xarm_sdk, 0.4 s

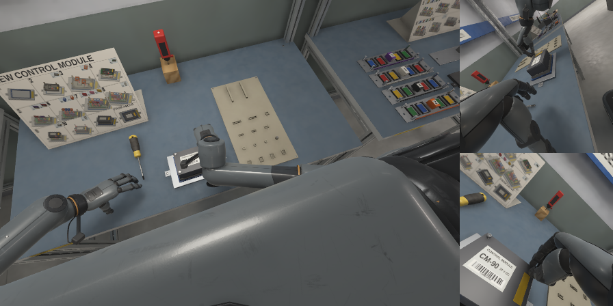R 458 -48 950, 10 -5 -99, 100 -2 10, 0, tips 17 39 124, 24 54 125, 6 54 125, -13 41 60. L 372 280 921, 7 -12 -99, -47 87 -14, 96, tips 17 16 120, 29 -109 121, 6 -110 123, -18 -110 119. Base. Head -20 66. Camera 106 -20 1638, 38 -14 -91, -35 -94 0
right.set_servo_cartesian([457.7, -48.3, 950.4, 174.5, 2.6, 88.4])
right.set_gripper_position(0)
right.move_thumb(17.2, 38.5, 123.6)
right.move_index(24.1, 54.4, 124.7)
right.move_middle(5.6, 53.8, 125.0)
right.move_ring(-13.3, 41.0, 59.9)
left.set_servo_cartesian([372.0, 279.6, 920.8, -172.0, 0.3, -151.6])
left.set_gripper_position(850)
left.move_thumb(17.5, 15.8, 120.3)
left.move_index(29.4, -109.0, 121.3)
left.move_middle(5.6, -110.4, 123.2)
left.move_ring(-18.3, -109.7, 119.3)
base.move(0.0, 0.0, 0.0)
head.move(-20.2, 66.2)

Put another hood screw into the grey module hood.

right.set_servo_cartesian([457.9, -50.1, 950.7, 174.4, 2.6, 88.4])
right.set_gripper_position(4)
right.move_thumb(17.2, 42.6, 122.3)
right.move_index(24.2, 52.0, 123.9)
right.move_middle(5.6, 51.4, 123.8)
right.move_ring(-13.2, 40.6, 60.4)
left.set_servo_cartesian([372.1, 279.4, 920.8, -172.0, 0.3, -151.6])
left.move_thumb(17.5, 15.4, 120.3)
left.move_index(29.0, -109.1, 121.3)
left.move_middle(5.6, -110.6, 123.2)
left.move_ring(-18.5, -109.7, 119.2)
